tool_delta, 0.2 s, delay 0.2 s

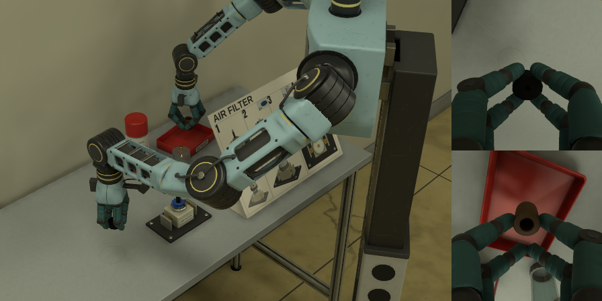R -108 1264 1879, 0 100 0, 96 0 -28, 22, tips 19 -19 131, 19 19 131, -19 8 127, -19 -7 127. L -256 1196 1356, 0 100 -1, -13 -1 -99, 5, tips 19 11 131, 19 -10 131, -19 -10 130, -19 11 131. Base. Camera 2161, 0 59 81, 100 -1 0

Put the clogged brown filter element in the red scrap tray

R497499538500500500485t500507498i500489496m500501500r500499500 L500500500500500500495t499496499i503509497m503508497r503491497 B500500500
